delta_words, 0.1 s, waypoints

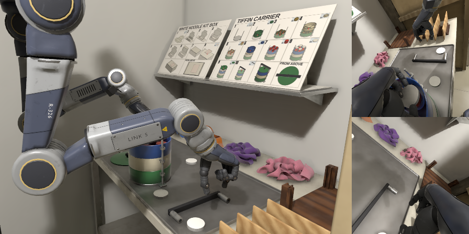R 107 338 625, 0 100 0, 83 0 55, 29, tips 15 17 124, 15 77 126, 6 44 74, -10 40 66, -21 39 59. L -100 289 833, -3 99 -14, -97 0 24, 26, tips 17 -19 106, 17 -76 107, 7 -45 65, -10 -41 58, -22 -41 52. Base. Camera 1240, 0 23 97, 100 0 0

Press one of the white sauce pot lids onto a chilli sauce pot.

R right 0 ccw 1 close 1t500500500i500499500m500500499r500500500l500500500 L right 0 tipaway 0 close 15t500497499i500504499m500500500r500501501l501501501 B501500500
